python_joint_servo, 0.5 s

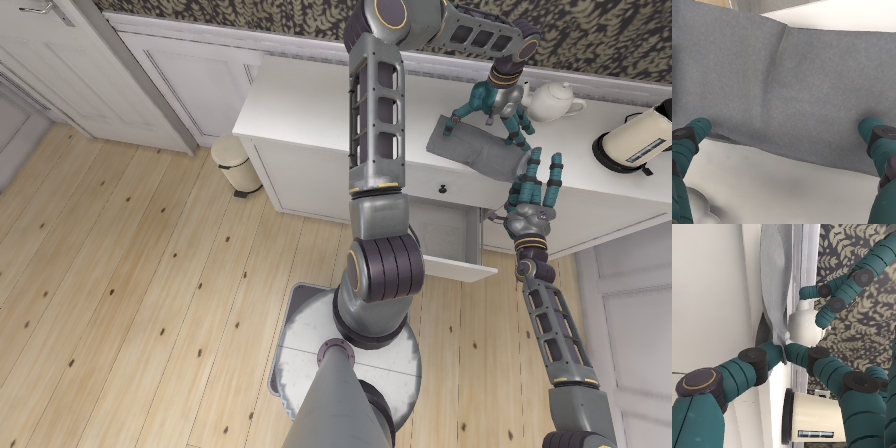R joints -3 106 54 80 96 11 163, 514 679 889, 2 99 -13, 0 13 99, 0, tips 0 -16 230, 37 142 224, 0 11 232, -37 124 232. L joints -67 -48 -101 91 -60 63 -37, 357 848 906, 17 -2 -98, -97 16 -17, 191, tips 0 111 232, 37 -159 211, 0 -108 235, -37 -164 207. Torso joints 58. Camera -37 61 1735, -7 36 -93, 98 19 0
right.servo_j([-0.056, 1.844, 0.936, 1.400, 1.676, 0.190, 2.846])
right.gripper.move(0.000)
right.move_thumb(0.000, -0.016, 0.230)
right.move_index(0.037, 0.142, 0.224)
right.move_middle(0.000, 0.011, 0.232)
right.move_ring(-0.037, 0.124, 0.232)
left.servo_j([-1.170, -0.843, -1.764, 1.584, -1.052, 1.106, -0.650])
left.gripper.move(0.191)
left.move_thumb(0.000, 0.111, 0.232)
left.move_index(0.037, -0.159, 0.211)
left.move_middle(0.000, -0.108, 0.235)
left.move_ring(-0.037, -0.164, 0.207)
torso.move(0.058)

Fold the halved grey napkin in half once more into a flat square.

right.servo_j([-0.057, 1.844, 0.936, 1.399, 1.684, 0.188, 2.839])
right.move_thumb(0.000, -0.009, 0.227)
right.move_middle(0.000, -0.001, 0.226)
right.move_ring(-0.037, 0.125, 0.232)
left.servo_j([-1.109, -0.869, -1.737, 1.610, -1.032, 1.074, -0.687])
left.gripper.move(0.190)
left.move_thumb(0.000, 0.110, 0.232)
left.move_index(0.037, -0.165, 0.205)
left.move_ring(-0.037, -0.164, 0.206)
